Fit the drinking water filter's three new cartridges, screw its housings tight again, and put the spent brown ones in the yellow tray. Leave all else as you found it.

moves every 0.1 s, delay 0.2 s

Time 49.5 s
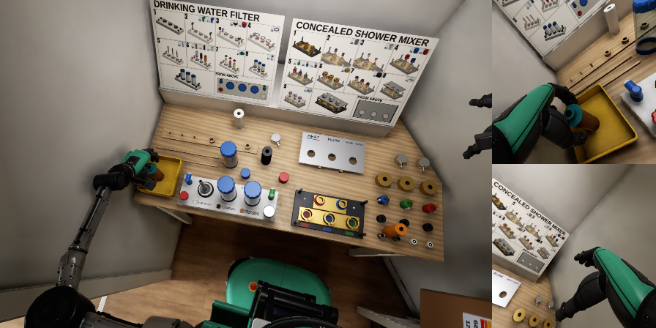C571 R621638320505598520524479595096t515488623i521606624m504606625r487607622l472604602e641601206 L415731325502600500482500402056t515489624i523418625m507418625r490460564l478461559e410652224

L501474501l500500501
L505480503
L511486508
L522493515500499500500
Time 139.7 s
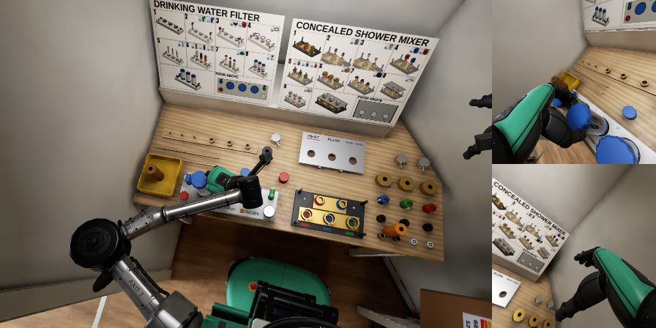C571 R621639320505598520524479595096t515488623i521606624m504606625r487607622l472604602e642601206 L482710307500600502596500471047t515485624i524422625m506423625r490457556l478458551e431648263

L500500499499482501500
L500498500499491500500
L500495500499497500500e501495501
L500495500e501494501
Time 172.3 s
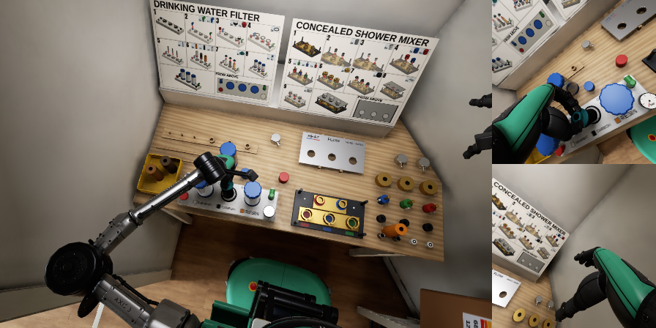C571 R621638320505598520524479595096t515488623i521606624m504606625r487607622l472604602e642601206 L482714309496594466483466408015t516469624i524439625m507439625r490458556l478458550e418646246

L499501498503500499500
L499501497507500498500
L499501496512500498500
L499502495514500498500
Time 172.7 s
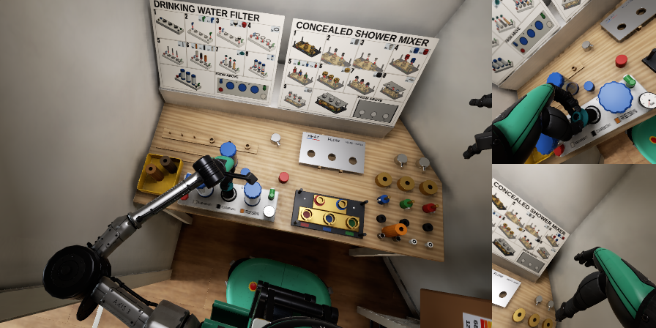C571 R621638320505598520524479595096t515488623i521606624m504606625r487607622l472604602e642601206 L482714309497596471483471406015t516469624i524440625m507439625r490458556l478458550e416647243

L500500501495500501500
hold
hold
hold
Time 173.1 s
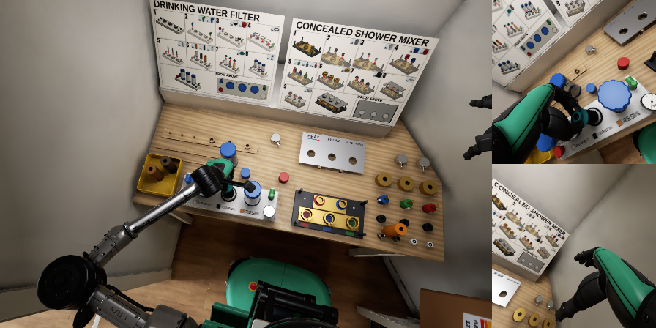C571 R621638319505598520524479595096t515488623i521606624m504606625r487607622l472604602e642601206 L482714308497596472483472406015t516469624i524439626m507439625r490458556l478458550e416647243

hold
hold
L500500499505500499500
L499499496513500497500
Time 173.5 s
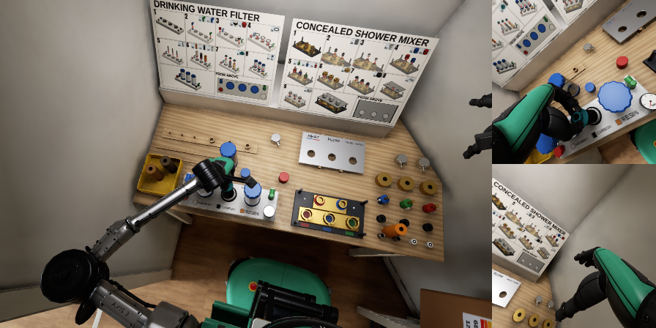C571 R621638320505598520524479595096t515488623i521606624m504606625r487607622l472604602e642601206 L482714308497596472483472406015t516469624i524440625m507439625r490458556l478458550e416647243

L499499494517500496500
L499500494516500496500
L499502496512500497500
L500505498507500499500
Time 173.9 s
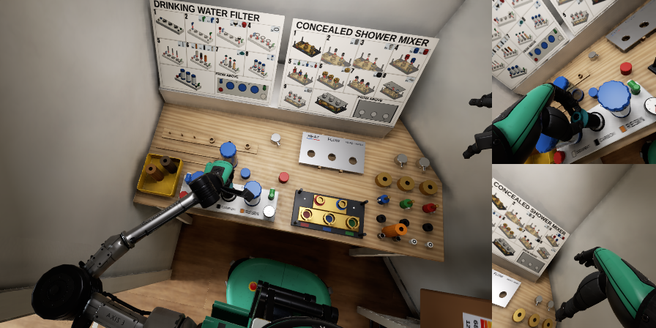C571 R621638320505598520524479595096t515488623i521606624m504606625r487607622l472604602e642601206 L482714307502600493482493402015t516469624i524440625m507439625r490458556l478458550e412649233

L500505499503500499500t500491498m499503500r500499500
hold
L500500500500500500500
hold
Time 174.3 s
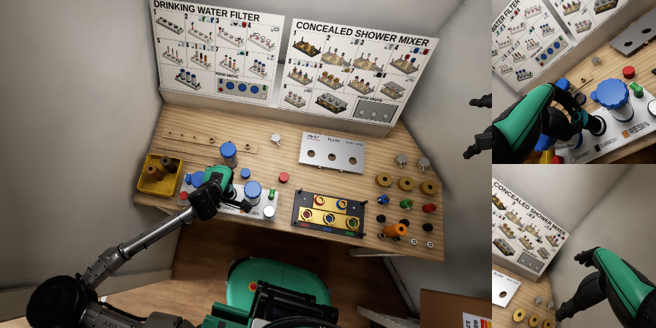C571 R621639320505598520524479595096t515488623i521606624m504606625r487607622l472604602e642601206 L482716307503600499482500402015t516469624i524440625m506439626r490457556l478458550e411649230

Lt500494498m500503498
Lt500496499i499502499m500502499
Lt500499500i500501500m500501500
Lt500501500i500499500m500499500
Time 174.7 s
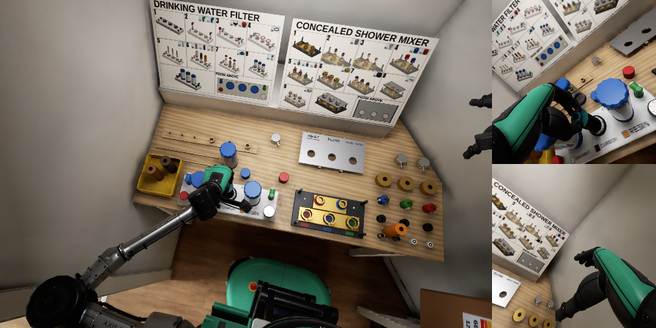C571 R621638320505598520524479595096t515488623i521606624m504606625r487607622l472604602e642601206 L482715307503600499482500402015t516469624i524440625m506439625r490457556l478458550e411649230

Lt500501500i500498500m500498500
Lt500502500i500498500m500497500
Lt500502500i500497500m500497500
Lt500507500i500492500m500493500r500501502l500501502
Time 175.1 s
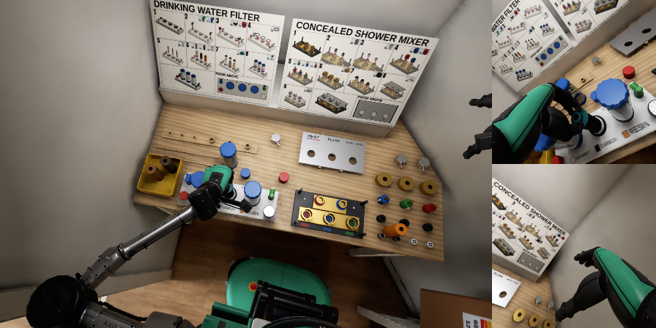C571 R621638320505598520524479595096t515488623i521606624m504606625r487607622l472604602e642601206 L482715307503600499482500402019t515471624i524437626m506436626r490457556l478458550e411649230

Lt500505500r500503504l500501503
Lr500502507l501502506
Ll501501503
L500498500m501500500r500500504
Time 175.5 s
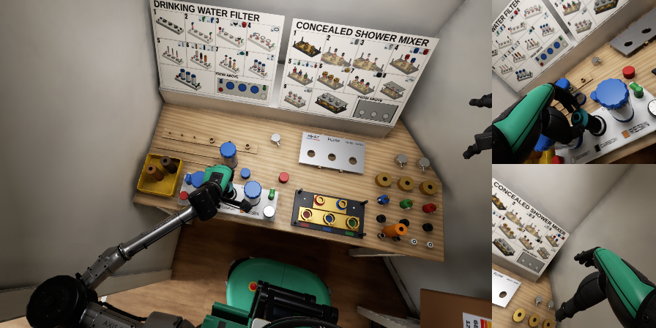C571 R621638320505598520524479595096t515488623i521606624m504606625r487607622l472604602e642601206 L482715307503600499482500402032t515477624i524430626m506430626r490460560l478460554e411649230

L500492500l500500502
L500487501501500501500r500500502
L500486501501500502500r500500502
L500489500501500502500l500500502
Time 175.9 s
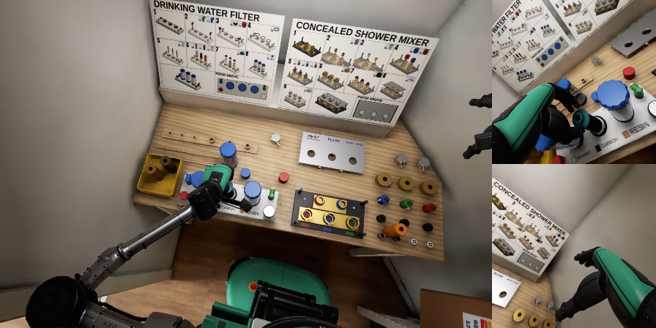C571 R621638320505598520524479595096t515488623i521606624m504606625r487607622l472604602e642601206 L482712307503600500482500402032t515477624i524430626m507430626r490460565l478460557e411649230

L501493500
hold
L500500500
Ll501501501
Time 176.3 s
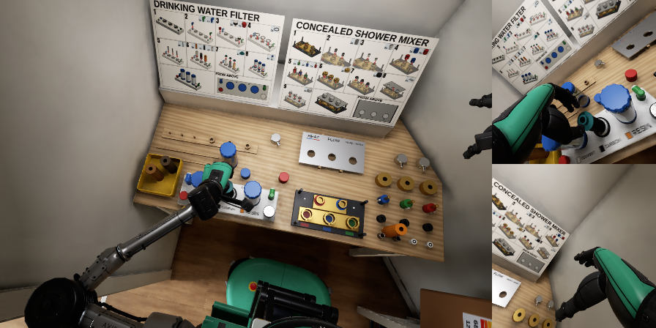C571 R621638320505598520524479595096t515488623i521606624m504606625r487607622l472604602e642601206 L482709308501600500482501402032t515477624i524430626m507430626r490460566l479461560e411649230

hold
L500500500t500501500i500499500m500499500
L500500508500494500500t500507500i500493500m500493500
L500501519500486500500t500512500i500488500m500488500
L500501533500477500500t500515500i500485500m500485500
L500500544500470500500
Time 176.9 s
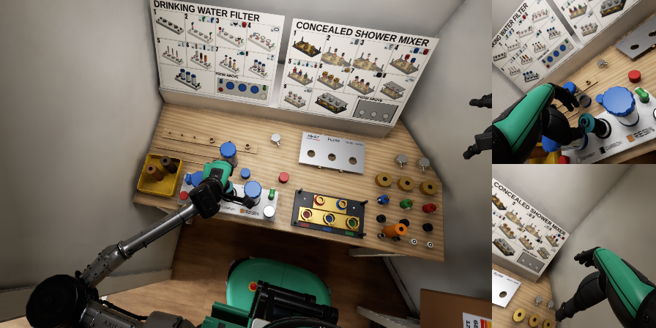C571 R621638320505598520524479595096t515488623i521606624m504606625r487607622l472604602e642601206 L482710311501600501491501400045t515483625i524423626m507423626r490460566l479461560e413648234

L501500548500467501500e529493552
L501501546500468501500e533491549
L501502538501473501500
L500504529501478501500
